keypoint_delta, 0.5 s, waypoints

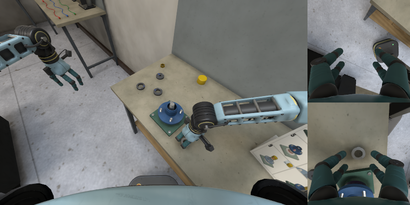R 157 558 185, 0 100 0, -86 0 -51, 55, tips 19 -36 131, 19 35 131, -19 35 131, -19 -35 131. L -402 435 417, 0 100 0, 94 0 -33, 71, tips 19 44 131, 19 -43 131, -19 -44 131, -19 44 131. Base. Camera 622, 0 82 57, 100 0 0

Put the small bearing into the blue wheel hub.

R500520501491501495510501506t500505500i500495500m500495500r500505500 L500500500504500498496500501t500500500i500500500m500500500r500500500 B500500500
